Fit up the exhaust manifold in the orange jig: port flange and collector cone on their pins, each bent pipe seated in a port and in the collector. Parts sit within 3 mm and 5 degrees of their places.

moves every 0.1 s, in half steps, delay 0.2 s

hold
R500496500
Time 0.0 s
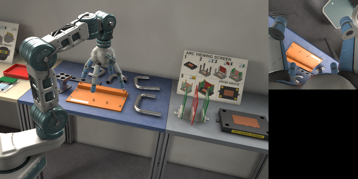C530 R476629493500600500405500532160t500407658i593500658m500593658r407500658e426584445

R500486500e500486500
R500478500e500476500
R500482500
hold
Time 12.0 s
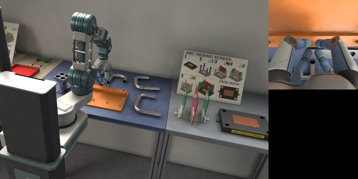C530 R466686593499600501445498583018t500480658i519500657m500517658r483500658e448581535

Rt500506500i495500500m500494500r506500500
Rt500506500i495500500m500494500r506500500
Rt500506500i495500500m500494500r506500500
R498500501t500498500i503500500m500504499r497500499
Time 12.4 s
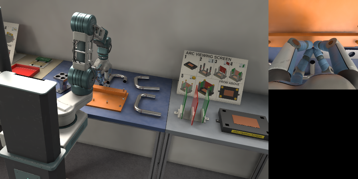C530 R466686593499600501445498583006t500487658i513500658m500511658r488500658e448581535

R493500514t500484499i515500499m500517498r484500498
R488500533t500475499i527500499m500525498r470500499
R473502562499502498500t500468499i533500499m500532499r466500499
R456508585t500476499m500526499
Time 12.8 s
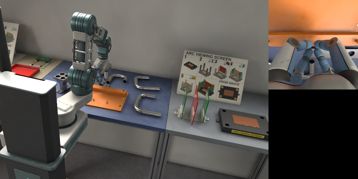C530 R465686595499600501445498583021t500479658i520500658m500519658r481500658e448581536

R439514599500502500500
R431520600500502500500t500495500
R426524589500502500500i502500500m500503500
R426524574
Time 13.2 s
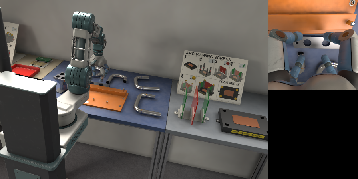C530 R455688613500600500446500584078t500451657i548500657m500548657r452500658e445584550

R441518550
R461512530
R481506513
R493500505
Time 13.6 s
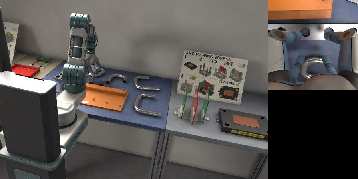C530 R441693626500600499446500584080t500450657i549500657m500550657r451500657e438589565

R500498500500500500500
R500500500
hold
R499504498
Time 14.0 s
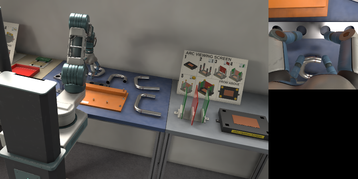C530 R439693627500600500447500585080t500450657i549500657m500550657r451500657e437590566

R498512496500502500500
R498522496
R497530499
R498532501
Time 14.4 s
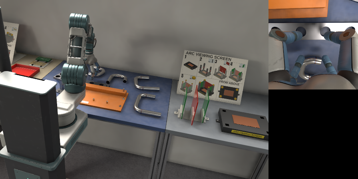C530 R439695627500600500447500585080t500450657i549500657m500550657r451500657e437590567

R499534498
R495528502
R485516511
R476504519
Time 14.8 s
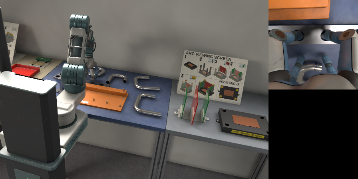C530 R438702627500600500447500585080t500450657i549500657m500550657r451500657e437592570

R472502521
R467502525i505500501
R464502527t500502500i507500501
R462500528t500503500
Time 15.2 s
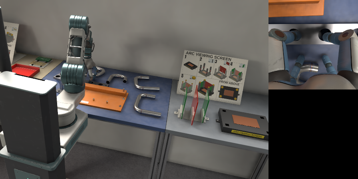C530 R435703630500600499447501585082t500449658i544500656m500550657r451500657e435594573

R464500527i509500502
R468496523t500504499
R473486518i510500501
R483478512i509500501r499500500
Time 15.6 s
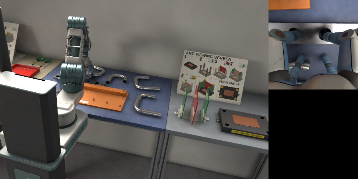C530 R429703634500600499447501585081t500449658i546500657m500550657r451500657e432596576

R495472504t500502500i509500501
R502476499t500500501
Rt500498500i502500500
R504496498t500498500i496500499
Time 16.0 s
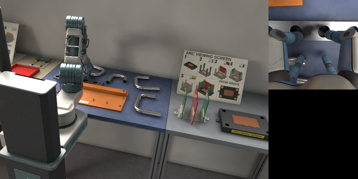C530 R426699636500600500447500585078t500453657i554500658m500550657r451500657e430596575

Ri494500499
hold
Rt500494500i503500500m500505500r495500500
R499496494t500491500i507500500m500508500r492500500
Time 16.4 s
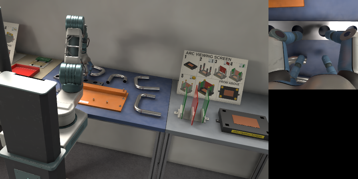C530 R427698635500600500447500585080t500451657i551500658m500550657r451500657e430595574

R499492483r492500500
R496486467m500505500
R495482454500502500500
R497484458
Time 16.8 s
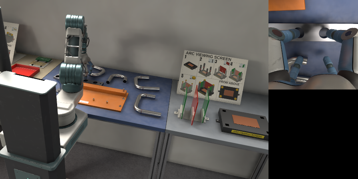C530 R427697633500600500447500585095t500443657i557500658m500556657r443500657e430594573

R498490470
R498496486
hold
hold
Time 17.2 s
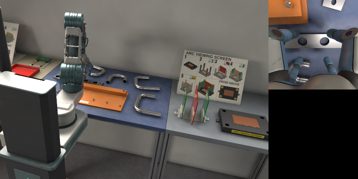C530 R426694625500600500448500585097t500442657i557500658m500558657r442500657e430589566

hold
R500508500t500501500i499500500m500499500r501500500
R498518501t500504500i494500500m500494500r507500500
R498528501t500501500i499500500m500499500r501500500
R501534502t500506499i491500499m500491499r509500499
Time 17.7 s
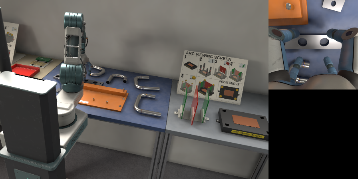C530 R426695625500600500448500585097t500442657i557500658m500558657r442500657e430589565

R501536502t500500501i501500500m500501500r499500500
R501534502t500500501
R500522500
Rt500499500
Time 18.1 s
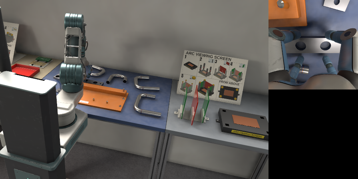C530 R426701626500600500448500585086t500447657i552500657m500552657r448500657e430591569

R500504500t500505500i495500500m500495500r505500500
Rr505500500
hold
Rt500505500i495500500m500495500r505500500
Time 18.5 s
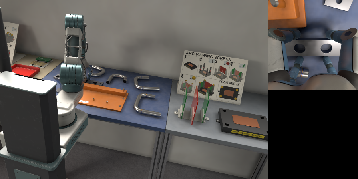C530 R426704626500600500448500585089t500446658i553500658m500554657r447500657e430592571

Rt500505500i495500500m500495500r505500500
Rt500505500i495500500r505500500
Rt500506500i495500500m500495500r505500500
Ri499500500m500495500r505500500
Rt500506500m500495500r505500500
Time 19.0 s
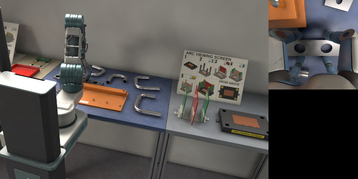C530 R426703626500600500448500585080t500450658i549500658m500549657r453500657e430592571

Rt500501500m500495500r499500500
Rm500495500r499500500
Rt500507498i491500498m500492498r508500498
Rt500518495i475500493m500477493r526500492
Rt500528491i461500486m500463485r539500485
R500502500t500529490i458500483m500460483r541500482
R500494500
R499484498
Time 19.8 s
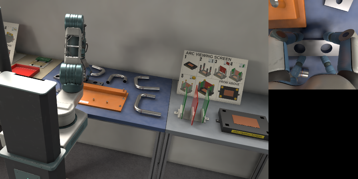C530 R426704626500600500448500585070t500454657i546500657m500543657r457500657e430592571

R501464497
R501444497
R502436499
R503434501
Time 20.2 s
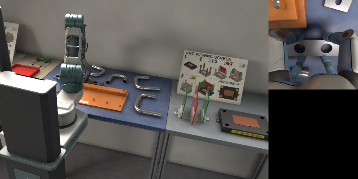C530 R426702625500600499448500585069t500455657i546500657m500542657r458500657e430591569

R501448502
R500464500
hold
hold
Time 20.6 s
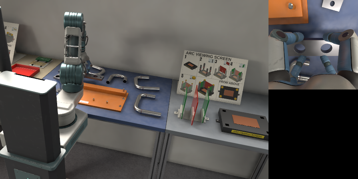C530 R426691625500600500448500585069t500455657i546500657m500542657r458500657e431588564

R499492498
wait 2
R511488491
R526484480
R549476463
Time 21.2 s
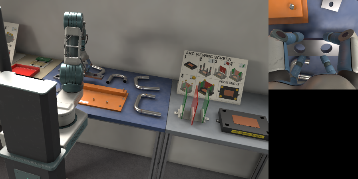C530 R426689625500600500448500585069t500455657i546500657m500542657r458500657e430588563

R569470448502498499500
R590466436
R603464431500498500500
R606468429498498501500
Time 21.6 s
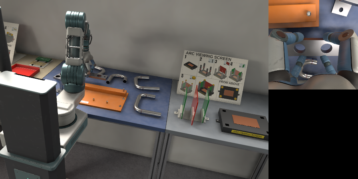C530 R435687619500600501447500585069t500455657i546500657m500542657r458500657e435585556

R599474428498498501500
R578488429500498500500
R553504433
R528512450499498498500
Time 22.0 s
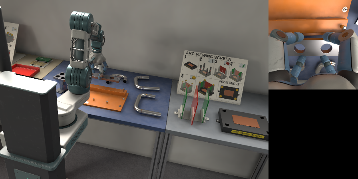C530 R457682605500600501446499584068t500455657i546500657m500542657r458500657e445582542

R513512470
R503506488
hold
hold
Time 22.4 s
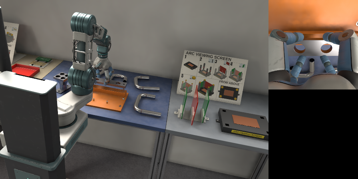C530 R465685594500600501445499583068t500455657i546500657m500542657r458500657e448581535

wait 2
R499492498
R499494498
R501496497t500527491i460499483r539499482
R501498497501500502500i460499483r539499482
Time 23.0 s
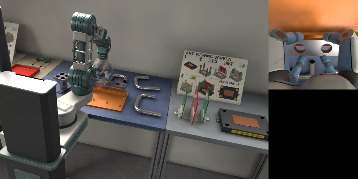C530 R465686593500600501445499583068t500455657i546500657m500542657r458500657e448581535

R499502498i460499483m501461482r539499482
R499502498i460499483r539499482
R500502500i460499483r539499482
R499502498i460498483r539499482
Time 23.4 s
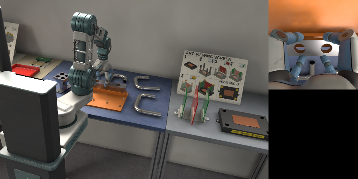C530 R466688593499600501445499584068t500455657i546500657m500542657r458500657e449581536

R501500497i460498483r539499482
Ri460498483r539499482
R500492500i460498483r539498482
Ri460498483r539498482
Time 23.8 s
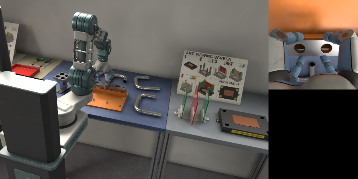C530 R466690593499600501445499583068t500455657i546500657m500542657r458500657e449581537

R499492498i460498483r539498482
Ri460498483r539498482
Ri460498483m501461482r540498482
Ri460498483m501461482r539498482
Ri460498483m501461482r539498482
R499492498i460498483m501461482r539498482
R499496498i460498483m501461482r540498482
R499500498i460498483m501461482r540498482
R499504498i460498483m501461482r540498482
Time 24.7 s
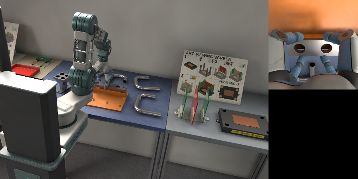C530 R466690593499600501445499584068t500455657i546500657m500542657r458500657e449581537

R499504498i460498483m501461482r539498482
R499512498t500520494i469498489m501470488r531498488
Rt500507498i489499497m500489497r511499497
R499498498t500499500i501500500m500501500r499500500
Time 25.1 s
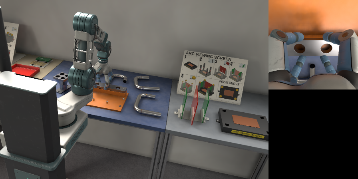C530 R466692593499600501445499584068t500455657i545500657m500542657r458500657e450582539

Rt500497500i503500500m500503500r497500500
Rt500495500i505500500m500505500r495500500
Rt500488500i512500500m500514500r486500500
Rt500487501i513500500m500516500r484500500
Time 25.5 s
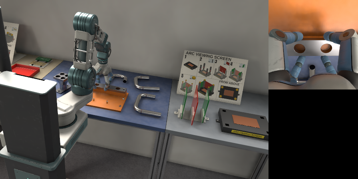C530 R466693593500600501445499583075t500452657i548500657m500546657r454500657e450582540

Rt500493500i507500500m500511500r489500500
Rt500499500i501500500m500503500r497500500
Rt500502500
hold
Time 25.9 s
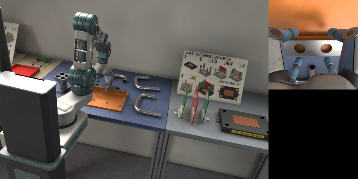C530 R466693593499600501445499583099t500441657i558500657m500559657r441500657e450582539

Rr501500500
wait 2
R502496499
R502482499
R500466500
R497452499
R498448501
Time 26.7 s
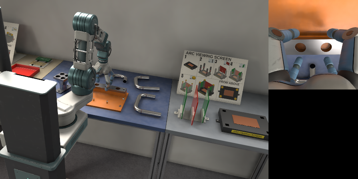C530 R466691593499600501445499583098t500442657i558500657m500559657r441500657e450581538

R498458501
R500474500
R499488498
hold
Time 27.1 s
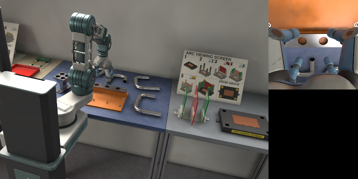C530 R465681593500600502445498583098t500442657i558500657m500559657r441500657e448581532

R500500500
hold
hold
R487496501500498500500t500488500i512500500m500511500r489500500
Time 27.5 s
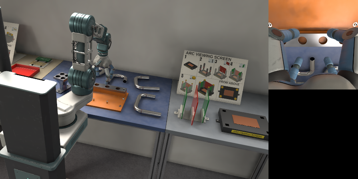C530 R465681593499600501445499583098t500442657i558500657m500559657r441500657e447581531

R471492504500494500500
R444484507500488500500m500510500r490500500
R417476510500482500500
R397474510499476498500
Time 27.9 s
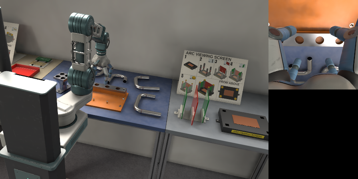C530 R461679593499600501443499582117t500432657i567500657m500567657r433500657e446581531

R387476511499472498500
R382480506498470501500
R380484500498470501500
R378486501498470501500
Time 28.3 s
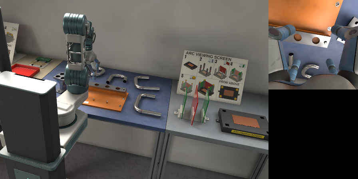C530 R439674595500600501429500570121t500430657i570500657m500570657r430500657e440581528

R378488506498470501500
R395500505501474502500
R417512499501478502500
R446514496501486502500
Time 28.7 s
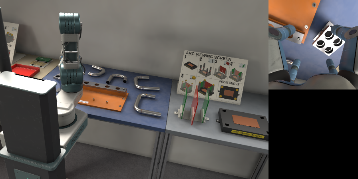C530 R414672595501600500415501553121t500430657i570500657m500570657r430500657e433581530

R468512497498492501500
R486506498
R495502498501498502500
hold
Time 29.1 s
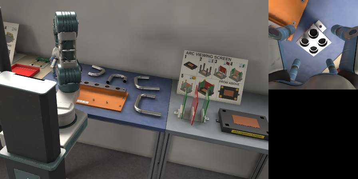C530 R403674594501600500411501545121t500430657i570500657m500570657r430500657e429581533

hold
hold
R503508501
R504518500
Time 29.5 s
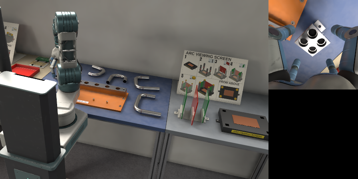C530 R403674594500600500410500544121t500430657i570500657m500570657r430500657e429581533

R504528500
R504534500
R502534499
R501530497
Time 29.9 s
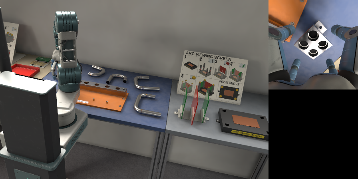C530 R403679594500600500410500544121t500430657i570500657m500570657r430500657e428581534

R499518498
R501508497
hold
hold
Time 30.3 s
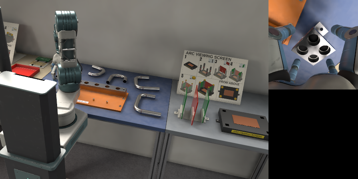C530 R404684594500600500410500544121t500430657i570500657m500570657r430500657e427581537

hold
Rt500506500i494500500m500495500r505500500
hold
Rt500506500m500495500r505500500
Rt500505500i494500500m500495500r505500500
